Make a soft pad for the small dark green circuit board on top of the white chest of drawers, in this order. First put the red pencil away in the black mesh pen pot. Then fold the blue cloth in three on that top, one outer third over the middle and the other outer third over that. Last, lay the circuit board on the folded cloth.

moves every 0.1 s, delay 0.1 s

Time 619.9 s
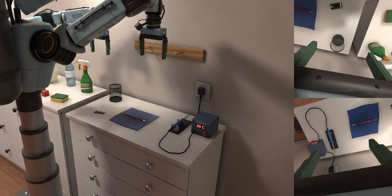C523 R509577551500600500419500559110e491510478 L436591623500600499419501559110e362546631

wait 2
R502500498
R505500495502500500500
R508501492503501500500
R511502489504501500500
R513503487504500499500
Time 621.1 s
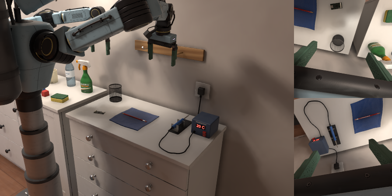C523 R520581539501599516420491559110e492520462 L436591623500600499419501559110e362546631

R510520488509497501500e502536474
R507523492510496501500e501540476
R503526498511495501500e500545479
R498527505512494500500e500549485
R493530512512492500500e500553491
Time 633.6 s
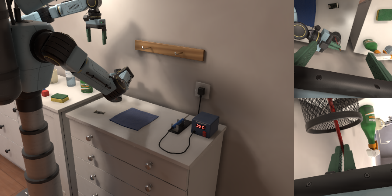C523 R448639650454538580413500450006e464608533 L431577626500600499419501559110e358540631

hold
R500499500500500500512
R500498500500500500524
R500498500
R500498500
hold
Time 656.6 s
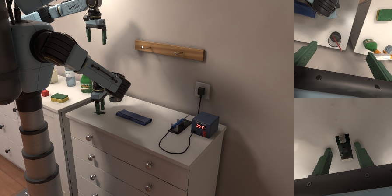C523 R435672596500600500474500403050e469606531 L431577626500600499419501559110e358540631

R500500500
hold
hold
hold
hold
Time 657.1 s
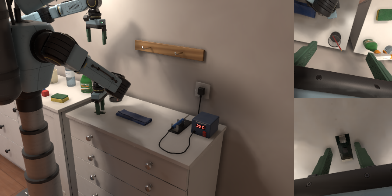C523 R435672596500600500474500403050e469606531 L431577626500600499419501559110e358540631

hold
R500500500500500500496
hold
R500500500500500500496
hold
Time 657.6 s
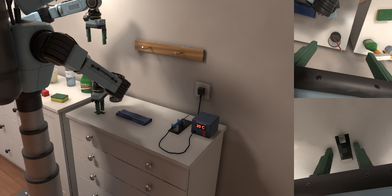C523 R435672596500600500474500403042e469606531 L431577626500600499419501559110e358540631

R500500500500500500496
hold
R500500500500500500496
hold
R500500500500500500496
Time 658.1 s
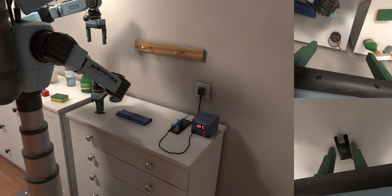C523 R435672596500600500474500403034e469606531 L431577626500600499419501559110e358540631

hold
R500500500500500500496
hold
R500500500500500500496
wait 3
R500490500
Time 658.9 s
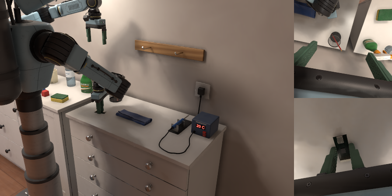C523 R435672596500600500474500403027e469606531 L431577626500600499419501559110e358540631

R501479499
R505472498500501500500
R512470495500503500500
R525479490500506500500
R538490486500508500500
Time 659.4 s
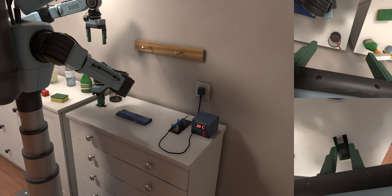C523 R439660594500600500471500404027e474602529 L431577626500600499419501559110e358540631

R544497483500509500500
R544500483500510500500
R544500483500510500500
R544500483499509500500
R545500483500509500500
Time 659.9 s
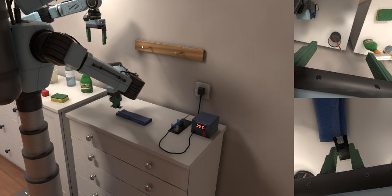C523 R465658583500600500453500412027e487598513 L431577626500600499419501559110e358540631

R544501483500510500500
R541502484500509500500
R535505487500508499500
R521511492
R507515497500501500500
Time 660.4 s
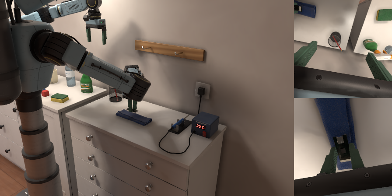C523 R485661576500600500440500420027e491596502 L431577626500600499419501559110e358540631

R500511500
hold
hold
R500500500
R500501500
R500506500
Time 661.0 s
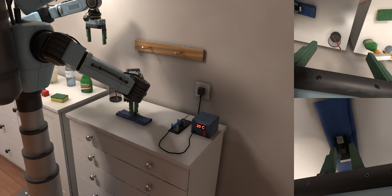C523 R485664576500600500440500420027e491597502 L431577626500600499419501559110e359540631

R500510500
R500511500
R500509500500501500510
R500505500500500500509
R500500500500500500513
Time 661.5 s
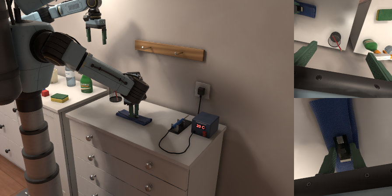C523 R485668576500600500440500420036e490599503 L431577626500600499419501559110e358540631

hold
R500498500
hold
hold
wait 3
R500491500500500500503
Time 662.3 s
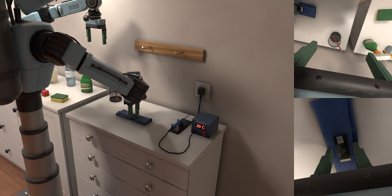C523 R485668576500600500440500420044e490598503 L431577626500600499419501559110e358540631

R501481500500500500511
R502474499
R502470497500500500516
R505463496e511483495
R506459494499500500516e512480495
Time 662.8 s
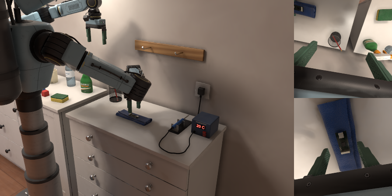C523 R486657575500600501440501420069e492595501 L431577626500600499419501559110e358540631

R506460494
R505465495500500500505
R505474497
R503483498
R501492499
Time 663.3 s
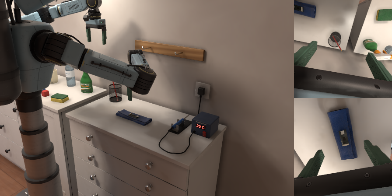C523 R489637573501600501440501420090e497585499 L431577626500600499419501559110e358540631

hold
hold
hold
hold
hold
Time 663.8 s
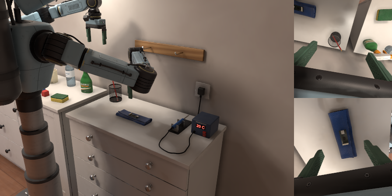C523 R489635572500600500440501420090e498585499 L431577626500600499419501559110e359540631

hold
hold
hold
hold
hold
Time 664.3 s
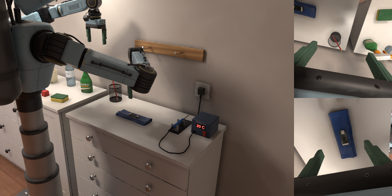C523 R489635572500600500440500420090e498585499 L431577626500600499419501559110e359540631

done
